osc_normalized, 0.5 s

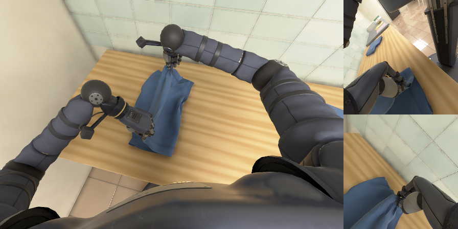R 622 -104 968, 1 0 -100, 98 -22 1, 0, tips 16 36 124, 22 49 125, 3 46 125, -12 47 122, -28 49 109. L 323 51 923, 0 0 -100, 46 89 0, 0, tips 12 -39 124, 22 -49 125, 5 -52 127, -13 -48 122, -28 -49 109. Base. Head -11 60. Camera 115 -13 1415, 49 -10 -87, -20 -98 0

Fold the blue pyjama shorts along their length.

[0.062, 0.114, -0.112, 0.002, 0.012, 0.018, 1.00, 0.000, 0.000, 0.000, 0.000, 0.000, 0.000, 0.000, 0.000, 0.000, 0.000, 0.000, 0.000, 0.000, 0.000, 0.000, 0.047, 0.090, -0.086, -0.104, 0.041, 0.014, 1.00, 0.000, 0.000, 0.000, 0.000, 0.000, 0.000, 0.000, 0.000, 0.000, 0.000, 0.000, 0.000, 0.000, 0.000, 0.000, 0.000, 0.000, 0.000, 0.000, 0.000]
